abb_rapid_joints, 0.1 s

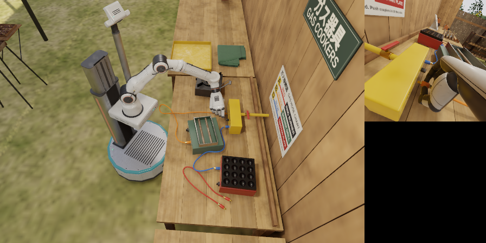R joints -36 41 80 -73 75 113, 726 269 846, 31 4 -95, 39 -92 9, 3, tips 25 49 154, 26 81 156, 9 64 89, -15 61 79, -31 59 73. Torso joints 423. Base. Camera 993 -831 2212, -30 52 -80, 88 48 -2
MoveAbsJ [-35.8,41.0,79.8,-72.6,75.5,113.0], vmax, fine, tool0;
g_MoveTo 2.6;
Set_thumb [24.7,48.6,154.1];
Set_index [25.8,80.8,155.7];
Set_middle [9.2,64.0,89.1];
Set_ring [-14.6,60.9,79.4];
Set_little [-31.0,59.1,72.6];
Set_torso [422.5];
Set_base [0.0,0.0,0.0];

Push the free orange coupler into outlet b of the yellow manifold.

MoveAbsJ [-35.7,41.6,78.8,-72.6,75.6,112.8], vmax, fine, tool0;
g_MoveTo 0.0;
Set_thumb [27.0,65.4,146.2];
Set_index [29.2,64.8,146.9];
Set_middle [9.2,64.0,89.0];
Set_ring [-14.9,61.4,78.7];
Set_little [-30.3,59.0,72.7];
